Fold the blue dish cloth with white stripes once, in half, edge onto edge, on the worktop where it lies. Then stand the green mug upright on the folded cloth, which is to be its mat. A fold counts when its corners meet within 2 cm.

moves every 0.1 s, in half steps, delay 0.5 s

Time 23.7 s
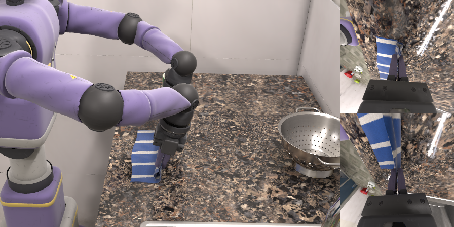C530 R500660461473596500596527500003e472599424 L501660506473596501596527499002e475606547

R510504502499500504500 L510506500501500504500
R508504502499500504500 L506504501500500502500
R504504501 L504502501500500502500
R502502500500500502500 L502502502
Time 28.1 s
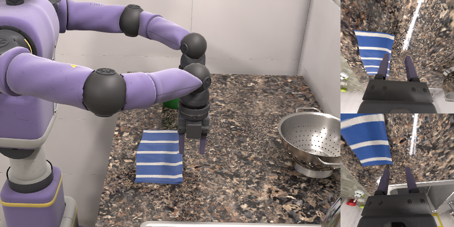C530 R518649461500600501600500499036e474593427 L519649506500600500600500500036e477600544

hold
hold
R496500499
hold
hold
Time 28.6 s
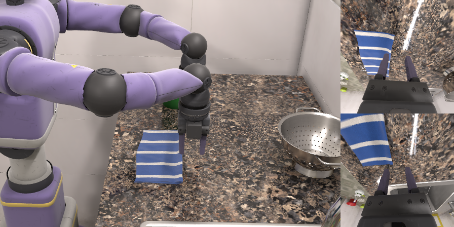C530 R518650461500600501600500499036e474593427 L519649506500600500600500500036e477600544

R494496499498500500500 L495496503e503492496
R493494494e501494504 L496494507
R488492489 L497490514
R484490487500498500533 L496488518
R481488484 L496488522
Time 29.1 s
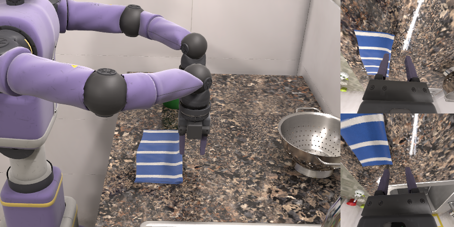C530 R518650461500600501600500499036e474593427 L519649506500600500600500500036e477600544

R480482480 L497484526
R477482475 L497482532
R473482470 L497480536
R472480468 L496480538
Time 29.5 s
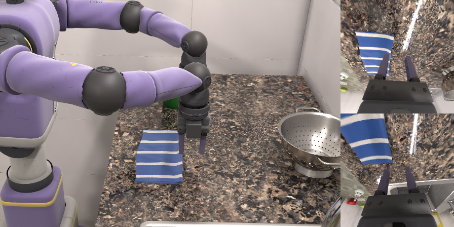C530 R517649460500600500600500499036e473592425 L519648508500600500600500500036e477597546

R470480467 L495480542
R466480466 L497480544
R464482466 L497480546
R464484464 L498484549
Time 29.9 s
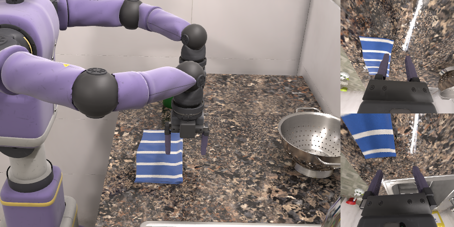C530 R513645454500600500600500500068e469589418 L519645514500600500600500500036e475595551

R464486464 L498488551
R463486464 L498490551
R462488466 L496492550
R462492468 L496496548
